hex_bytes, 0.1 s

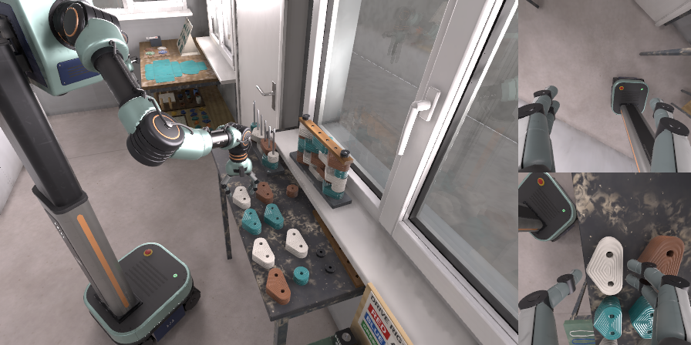R -70 734 812, 0 100 0, 95 0 31, 63, tips 0 -41 145, 12 40 147, -12 39 147. L -621 605 1413, 0 100 0, 78 0 -62, 126, tips 0 75 145, 12 -74 147, -12 -74 147. Base. Camera 782, 0 62 78, 100 0 0

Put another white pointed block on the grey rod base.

7FE7FD8238008008007EE800800800800800800800800800800800800800800800000800800800800800800800800800800800800
